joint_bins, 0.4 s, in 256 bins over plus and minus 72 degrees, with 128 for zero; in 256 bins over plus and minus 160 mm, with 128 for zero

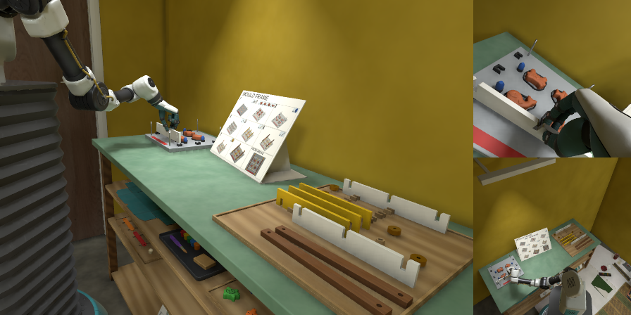R joints 33 0 62 -29 -66 53, 617 -298 858, 7 -1 -100, 68 -73 5, 2, tips 15 39 124, 24 56 125, 6 56 125, -10 43 56, -21 38 56. Torso joints 395. Base. Camera -728 -788 1126, 96 12 -27, 14 -99 5

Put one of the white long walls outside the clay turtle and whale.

128 128 125 127 131 130 0 128 128 128 128 128 128 128 128 128 128 128 128 128 128 128 128 128 128 128
